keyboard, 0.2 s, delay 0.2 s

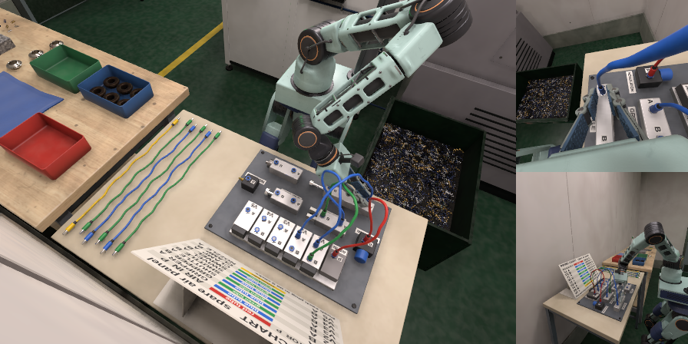R 328 716 421, 69 69 -23, -33 1 -94, 22. Base. Camera 1651, 3 82 57, 100 -4 0

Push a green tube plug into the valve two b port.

> a19 r19 w7
